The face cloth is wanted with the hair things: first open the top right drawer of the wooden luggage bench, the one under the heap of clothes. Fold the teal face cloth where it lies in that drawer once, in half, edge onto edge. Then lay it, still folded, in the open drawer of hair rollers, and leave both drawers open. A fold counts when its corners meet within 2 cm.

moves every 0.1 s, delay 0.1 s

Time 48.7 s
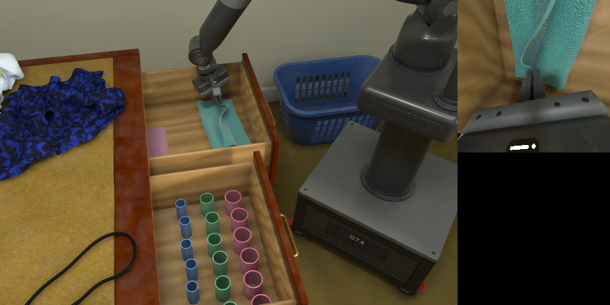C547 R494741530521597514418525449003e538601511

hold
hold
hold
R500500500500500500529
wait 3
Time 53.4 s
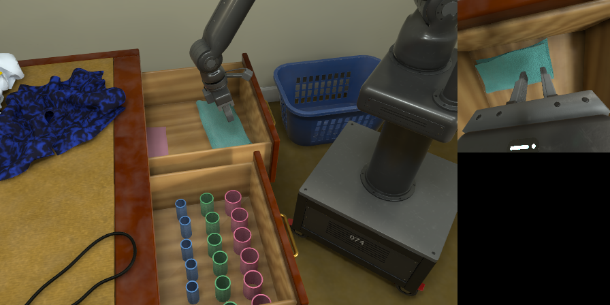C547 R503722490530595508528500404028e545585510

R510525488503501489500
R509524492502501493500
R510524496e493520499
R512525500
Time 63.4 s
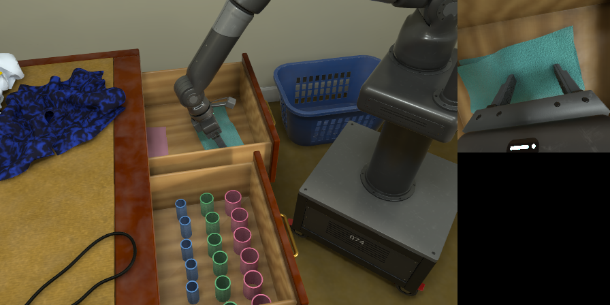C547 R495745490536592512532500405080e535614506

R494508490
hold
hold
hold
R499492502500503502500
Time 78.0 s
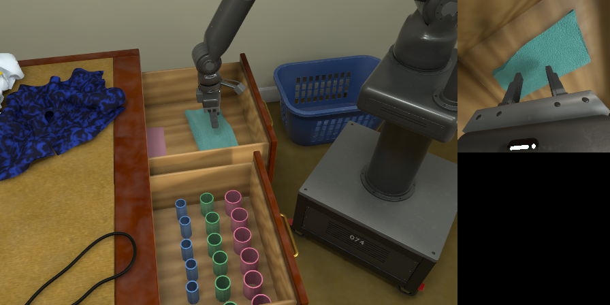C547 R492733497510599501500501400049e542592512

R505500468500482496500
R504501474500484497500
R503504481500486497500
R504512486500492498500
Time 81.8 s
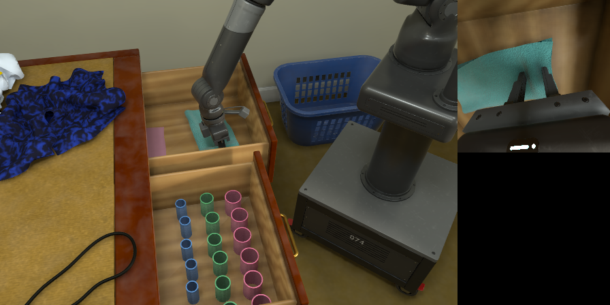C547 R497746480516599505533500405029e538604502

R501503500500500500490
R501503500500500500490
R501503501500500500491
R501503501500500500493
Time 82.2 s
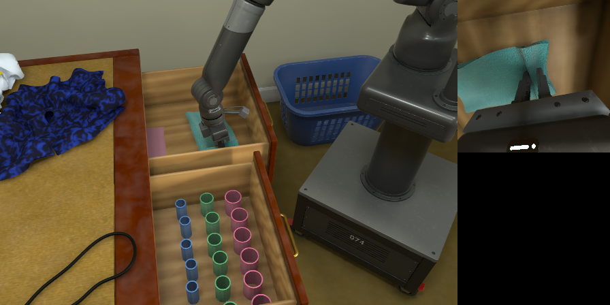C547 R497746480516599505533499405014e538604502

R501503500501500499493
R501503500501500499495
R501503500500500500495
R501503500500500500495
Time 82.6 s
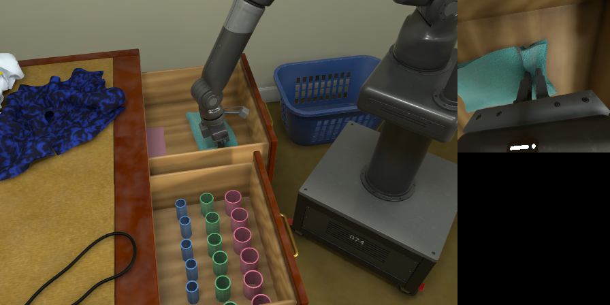C547 R497746480516598506533500406010e538604502

hold
hold
R499491504499500501500
R498480509499501503500
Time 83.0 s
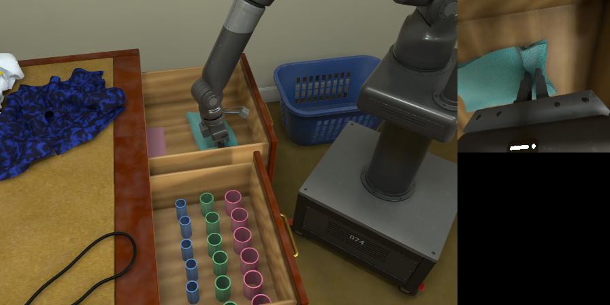C547 R497746480516599506533500406010e538604502

R497467514499502504500
R496458515499502504500
R494452515498502505500
R495451513498502505500
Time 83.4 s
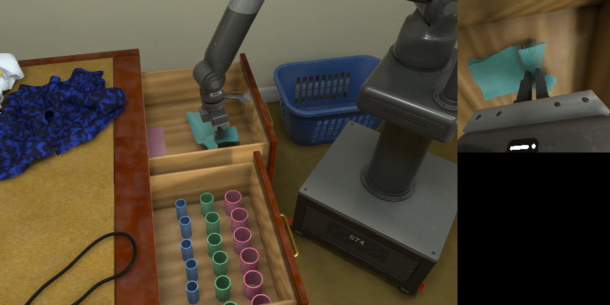C547 R495733485511599504531500405010e542592506

R495451510499503504500
R496450505499504503500
R497449501499504502500
R497449498500504502500
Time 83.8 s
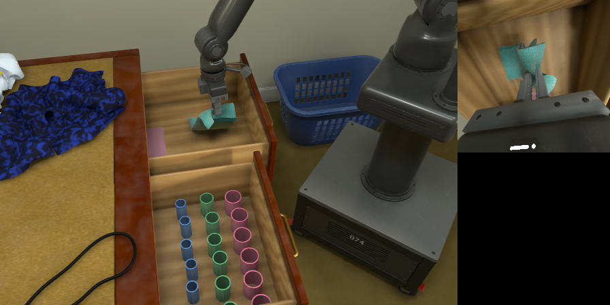C547 R493712489504600501527500404010e551576511

R497450495500504502500
R497450492499504502500
R497452488499504501500
R498453482500503501500
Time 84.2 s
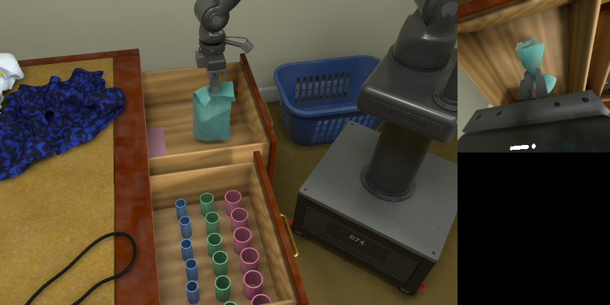C547 R492691487501600500521500402010e561563511

R499456476500502501500
R500460470
R500466464
R501471459
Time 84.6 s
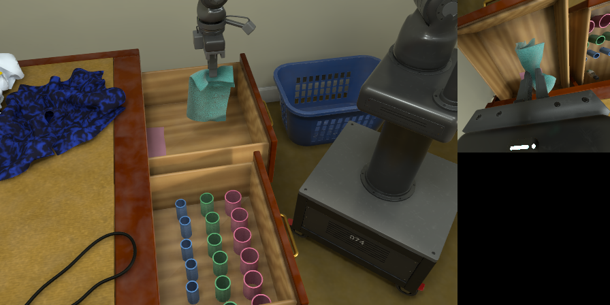C547 R492672478500600500518500402010e569555508

R502478456
R503485453
R504493450
R505499450
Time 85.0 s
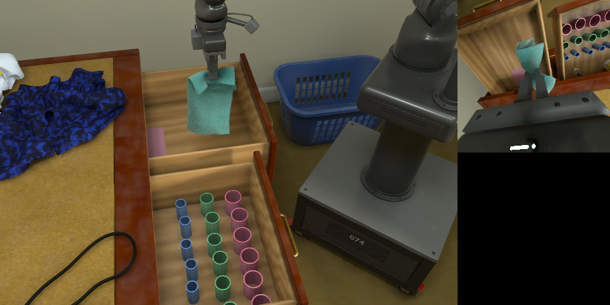C547 R492662459500600500518500402010e571554500

R505502450
R505502450
R505503450
R505502453
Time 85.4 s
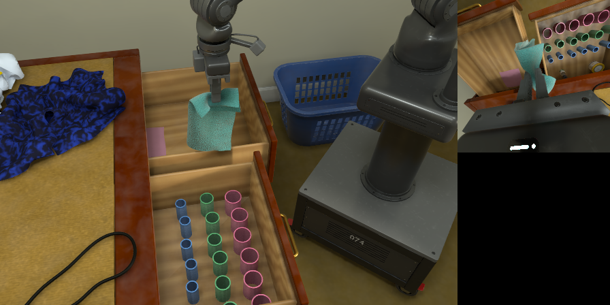C547 R495662440500600500518500402010e569558489

R504502462
R503501473
R502501486
hold
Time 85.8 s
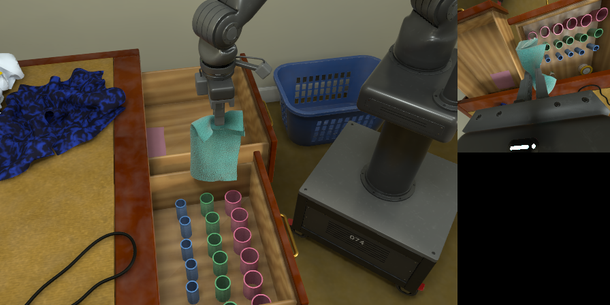C547 R497663421500600500518500402010e567563480

R500500500
hold
hold
hold
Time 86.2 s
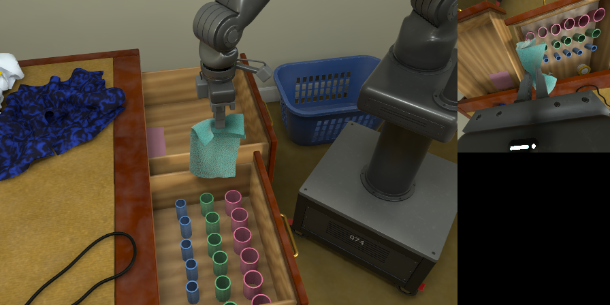C547 R497663420500600500518500402010e567563480

hold
hold
hold
hold
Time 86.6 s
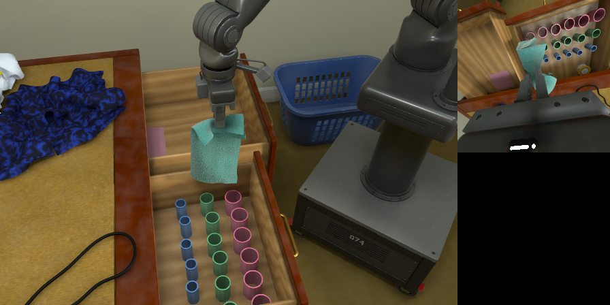C547 R497663420500600500518500402010e567563480

hold
hold
hold
hold
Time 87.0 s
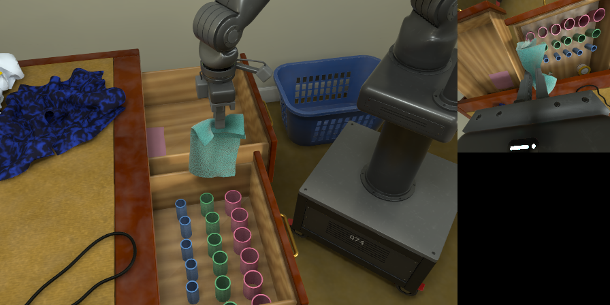C547 R497663420500600500518500402010e567563480

hold
hold
hold
hold
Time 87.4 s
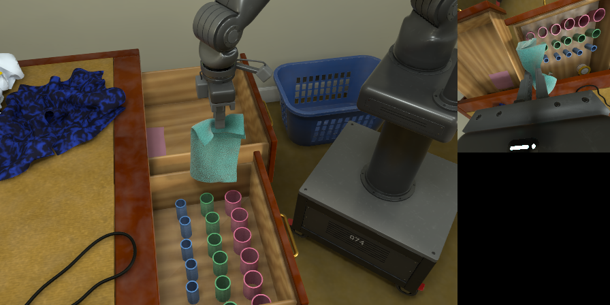C547 R497663420500600500518500402010e567563480

hold
hold
hold
hold
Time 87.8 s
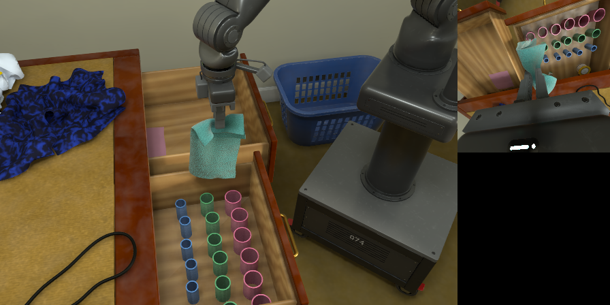C547 R497663420500600500518500402010e567563480

hold
hold
hold
hold
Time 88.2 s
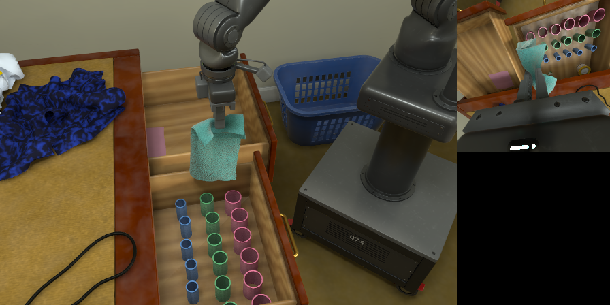C547 R497663420500600500518500402010e567563480

hold
hold
hold
hold
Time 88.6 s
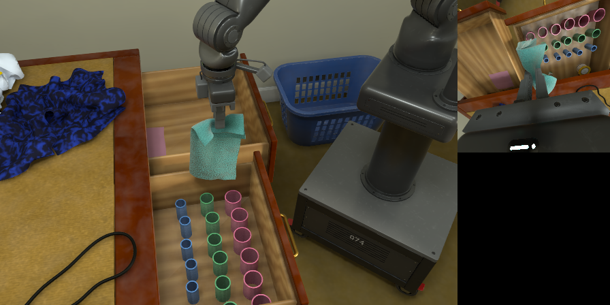C547 R497663420500600500518500402010e567563480

hold
hold
hold
hold
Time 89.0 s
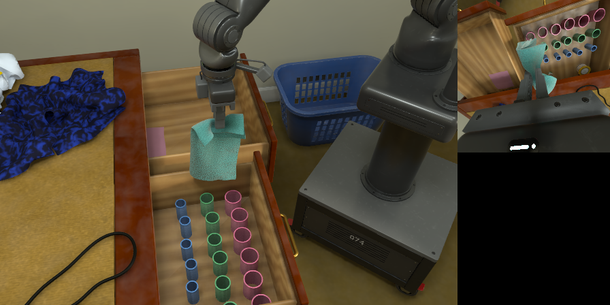C547 R497663420500600500518500402010e567563480

hold
hold
hold
hold
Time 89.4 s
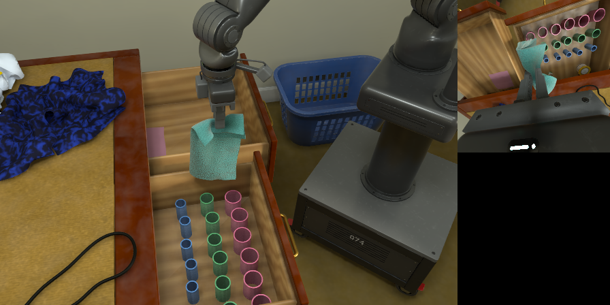C547 R497663420500600500518500402010e567563480

hold
hold
hold
hold
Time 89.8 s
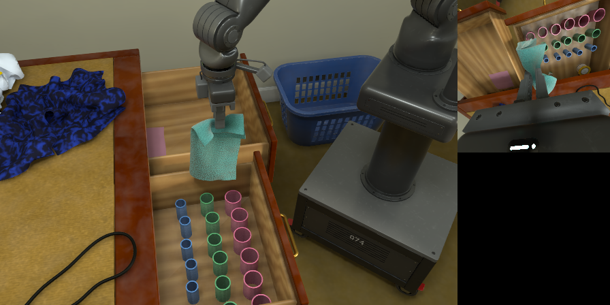C547 R497663420500600500518500402010e567563480

hold
R501511497
R503523494
R504534492
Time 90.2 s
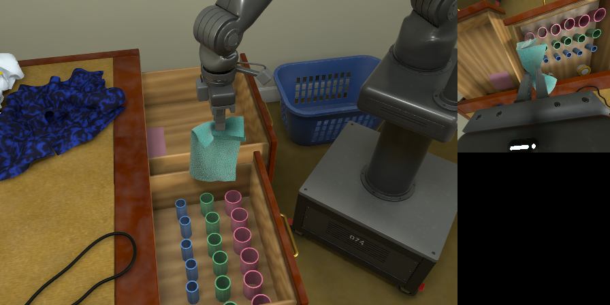C547 R497666419500600500518500402010e567564479

R504537490
R505539488
R505537484
R504533480
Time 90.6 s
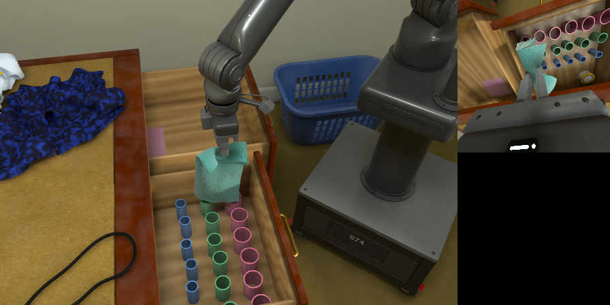C547 R499682415500600500518500402010e563570474

R503528478
R503525476
R503525475
R503524474
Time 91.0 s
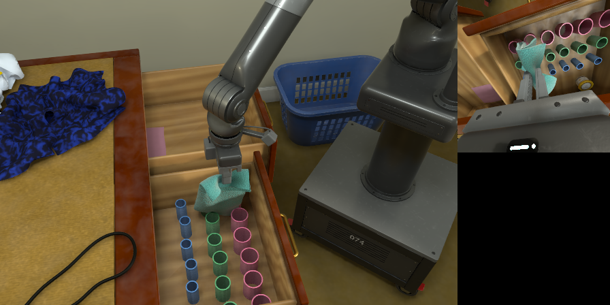C547 R501695405500600500518500402010e560579467

R502524474
R502524474
R503524475499500500500
R503521478
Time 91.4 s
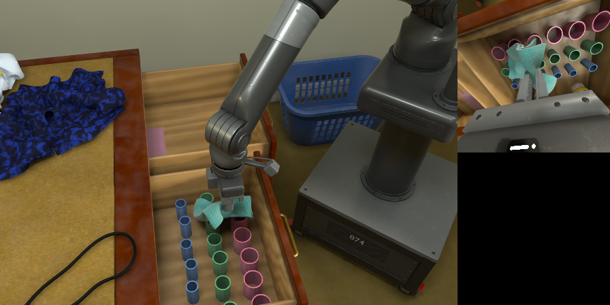C547 R502705394500600500518500402010e558590458

R502517482
R501509490
hold
hold
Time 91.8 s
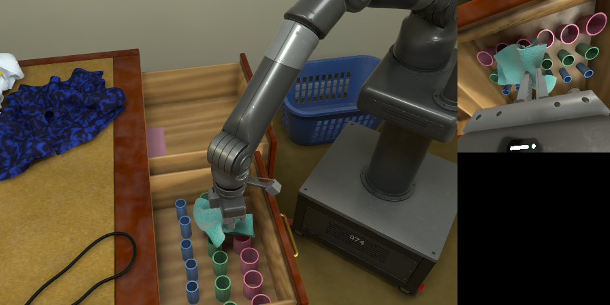C547 R503711388500600500518500402010e558598453

hold
hold
R499492509
R498485518
R497479525
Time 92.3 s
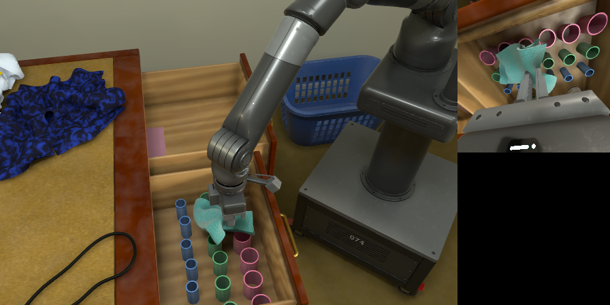C547 R503710389500600500518500402010e558596454

R497477528
R497475530e501474524
R497476531e501475524
R497476530e503476523
